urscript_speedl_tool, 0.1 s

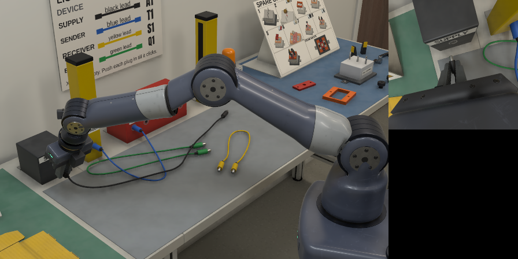R -350 808 1221, -33 89 31, 69 1 73, 14. Base. Camera 1660, 0 49 87, 100 1 0

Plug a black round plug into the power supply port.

speedl(in_tool([0.000, 0.000, 0.000, 0.00, 0.00, 0.00]), a=5)
rq_move(254)
set_base([0.000, 0.000, 0.00])
